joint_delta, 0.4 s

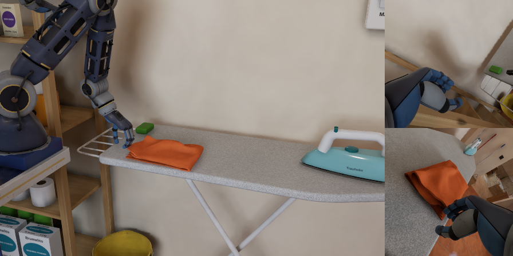R joints 44 39 33 143 80 -50 -11, 490 -296 931, 0 10 -99, 0 -99 -10, 28, tips 12 19 105, 18 60 105, 3 60 105, -11 60 102. L joints -48 -18 -6 126 138 -37 -123, 519 -54 1295, 17 -3 -99, -97 18 -17, 30, tips 13 -18 104, 18 -60 105, 3 -61 105, -11 -61 103. Torso joints 630. Camera -602 -962 1465, 88 32 -36, 35 -94 0

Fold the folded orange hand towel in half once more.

R512493493494498511481499t500500500i499500500r500500500 L500500500500500500500499t500500500i500500500m500500500r500500500
